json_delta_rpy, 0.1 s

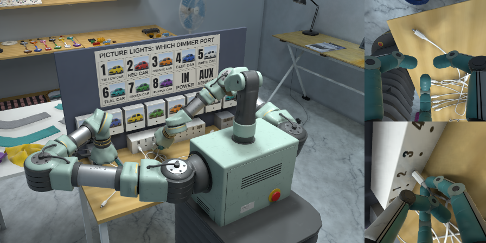R 619 -11 38, 64 7 -76, -76 13 -63, 14, tips 0 28 99, 8 4 147, -8 4 147. L 406 304 108, 0 0 -100, 97 26 0, 28, tips 0 22 133, 19 -11 132, -19 -11 132. Base. Camera -667 623 924, 76 -45 -47, -51 -86 0

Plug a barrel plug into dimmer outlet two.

{"right": {"position": {"x": 1.5, "y": -0.4, "z": -0.7}, "grip": 0.00}}
